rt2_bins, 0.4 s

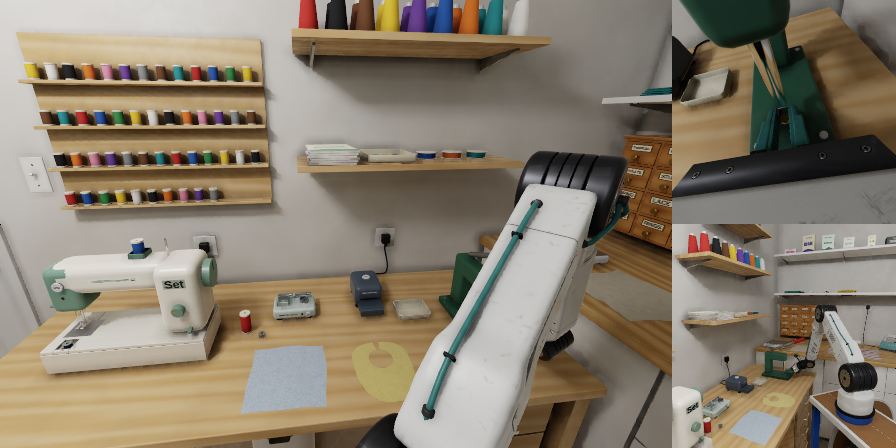R 285 -709 50, 61 -61 -50, -70 -71 0, 15. Camera 187 161 643, 58 -74 -34, -79 -61 0

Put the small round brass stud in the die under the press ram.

0 134 123 125 125 126 128 233
